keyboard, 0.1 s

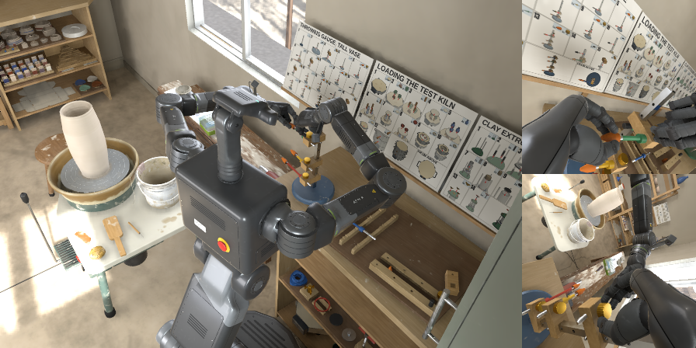R 177 1003 1325, 23 89 38, -87 1 50, 18, tips 15 31 124, 24 65 125, 6 63 125, -10 40 60, -21 40 54. L 117 1032 1423, 49 34 -80, -86 0 -52, 8, tips 15 -35 125, 23 -58 125, 6 -59 126, -10 -43 56, -22 -42 51. Base. Camera 1315, 0 67 74, 100 0 0

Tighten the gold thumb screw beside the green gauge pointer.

R> a1 e9 x15 little 0 1 -1 L> x8
